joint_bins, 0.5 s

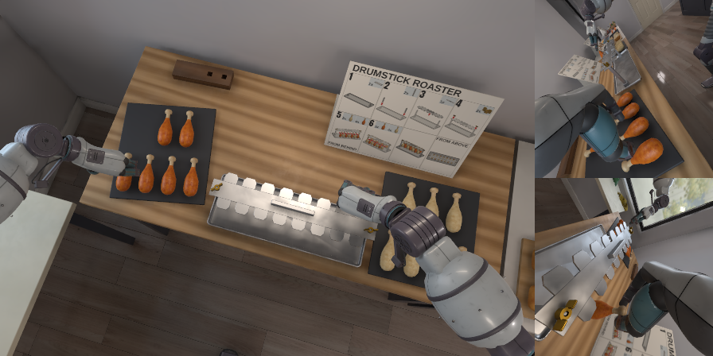R joints 90 56 -73 111 79 -44 -49, 738 -140 198, 59 0 -81, 0 100 0, 12, tips 21 30 153, 25 69 155, 9 55 78. L joints 125 78 -123 92 132 -57 -88, 624 505 127, 13 0 -99, -17 98 -2, 32, tips 21 -22 153, 22 -94 155, 9 -55 92. Torso joints 507. Base. Camera 418 12 1216, 27 8 -96, 28 -96 0

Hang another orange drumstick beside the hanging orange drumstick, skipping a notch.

125 133 128 136 124 130 132 0 128 128 128 128 128 128 128 128 128 101 118 142 104 133 113 127 68 128 128 128 128 128 128 128 128 128 128 128 128 128
